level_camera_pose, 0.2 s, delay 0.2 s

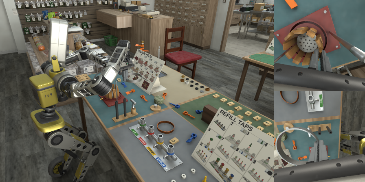R -72 519 1104, 0 100 0, -79 0 -62, 3. L -204 715 1334, 0 100 0, -10 0 -99, 8. Base. Camera 817, 0 48 88, 100 0 0
R482630526500600500421500438003 L449679583500600500490500401008 B500500500

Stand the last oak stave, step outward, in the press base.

R482630526500600500421500438000 L449679584500600501490501401000
